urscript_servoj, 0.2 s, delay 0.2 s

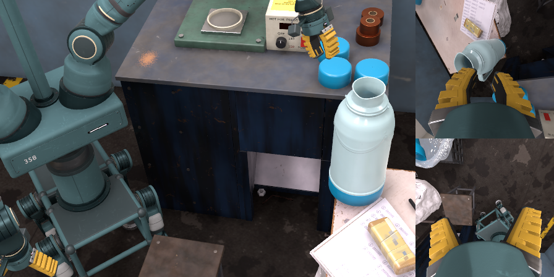R joints -9 42 -22 104 -10 33 32, 546 -241 876, 0 0 -100, -53 -85 0, 87. L joints 49 27 9 67 -6 53 -124, 526 655 1095, 41 8 -91, -89 -17 -42, 30. Torso joints 96. Camera 1429 -133 1997, -64 30 -71, 51 85 -10
servoj([-0.1572, 0.7400, -0.3845, 1.8159, -0.1675, 0.5843, 0.5672]) # right
rq_move(1) # right
servoj([0.8635, 0.4679, 0.1612, 1.1614, -0.1048, 0.9168, -2.1570]) # left
rq_move(167) # left
set_torso([0.096])

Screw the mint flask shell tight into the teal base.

servoj([-0.1577, 0.7395, -0.3848, 1.8168, -0.1678, 0.5831, 0.5674]) # right
servoj([0.8784, 0.3828, 0.1662, 1.2951, -0.0929, 0.8749, -2.1595]) # left
rq_move(173) # left
